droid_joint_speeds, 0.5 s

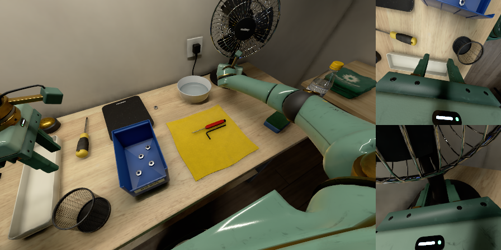R joints 66 45 -65 61 6 -66 -68, 709 -546 77, 70 -68 -22, -69 -72 0, 35. L joints 89 43 -66 119 146 -140 39, 419 179 162, 0 0 -100, -100 0 0, 45. Torso joints 305. Base. Head -25 50. Camera 150 -34 456, 58 -27 -77, -42 -91 0

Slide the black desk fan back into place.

[-0.05, 0.21, -0.02, 0.23, 0.01, 0.15, -0.05, 1.00, 0.00, 0.00, 0.00, 0.01, 0.00, 0.00, 0.00, 0.59, 0.001, 0.000, 0.000, 0.002, 0.00, 0.00]
